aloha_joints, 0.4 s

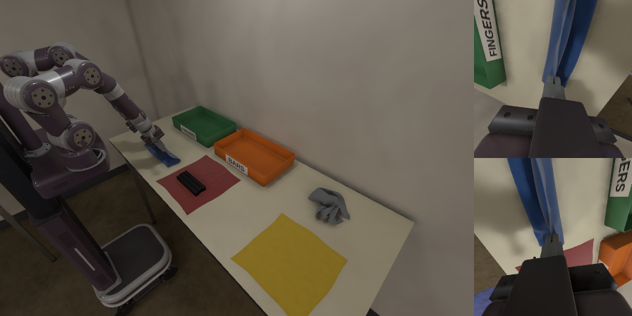R joints -22 -15 90 79 -45 10 -24, 385 -86 89, 34 0 -94, 94 0 34, 2. L joints -24 -10 82 85 -58 10 -10, 384 81 95, 34 0 -94, -94 0 -34, 2. Torso joints 804. Base. Camera 28 -1043 760, 53 58 -62, 72 -69 -3
[-0.412, -0.179, 1.431, 1.485, -1.009, 0.166, -0.179, 0.02, -0.389, -0.254, 1.566, 1.384, -0.791, 0.179, -0.419, 0.02, 0.804, 0.000, 0.000, 0.000]

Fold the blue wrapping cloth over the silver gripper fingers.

[-0.481, -0.305, 1.645, 1.484, -1.790, 0.192, 0.667, 0.00, -0.453, -0.329, 1.680, 1.459, -1.769, 0.178, 0.620, 0.00, 0.803, 0.000, 0.000, 0.000]
